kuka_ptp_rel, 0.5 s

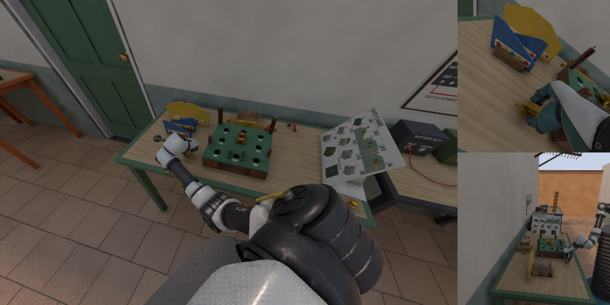R joints 32 0 71 -32 -76 63, 592 -315 42, 9 2 -100, 50 -87 3, 10, tips 14 31 124, 24 56 125, 6 56 125, -10 43 56, -22 42 51. Torso joints 326. Base. Head -46 46. Camera 73 -61 665, 45 -50 -74, -72 -70 4

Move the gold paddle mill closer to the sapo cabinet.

PTP_REL {A1 -0.20, A2 -0.18, A3 -2.38, A4 -0.92, A5 1.43, A6 2.52}
GRIP(0.0)
